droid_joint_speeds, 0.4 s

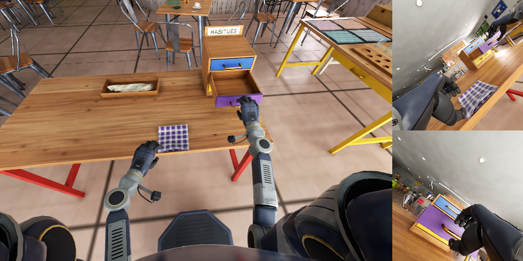R joints -24 0 38 94 99 -14 -97, 585 -263 154, 85 0 -53, 53 0 85, 36, tips 15 21 125, 21 72 125, 4 72 125, -12 73 122, -28 75 109. L joints 24 -33 -10 117 68 -35 -79, 405 131 90, 59 -21 -78, -73 26 -63, 35, tips 15 -22 124, 21 -72 125, 4 -72 125, -13 -73 121, -28 -74 110. Torso joints 590. Base. Head -6 54. Camera 104 -8 662, 58 -6 -81, -10 -100 0

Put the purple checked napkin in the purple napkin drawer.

[-0.07, -0.33, -0.12, 0.29, -0.12, 0.20, 0.29, 0.62, 0.000, 0.000, 0.000, 0.002, 0.003, 0.000, 0.000, 0.002, 0.000, 0.000, 0.003, 0.001, 0.000, 0.000, 0.000, 0.00, 0.00, 0.00, 0.00, 0.00, 0.00, 0.00, 0.63, 0.000, 0.000, 0.000, 0.000, 0.000, 0.000, 0.000, 0.000, 0.000, 0.000, 0.000, 0.000, 0.000, 0.000, 0.000, 0.000, 0.000, 0.000, 0.000, 0.00, 0.00]
